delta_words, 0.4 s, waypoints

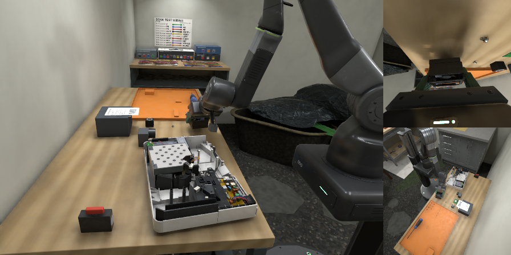R 38 337 829, -23 69 69, -95 0 -32, 67. Camera 379, 2 41 91, 100 -5 0

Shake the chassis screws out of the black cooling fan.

R left 13 up 7 away 7 tipnear 13 cw 12 tipright 3 close 10
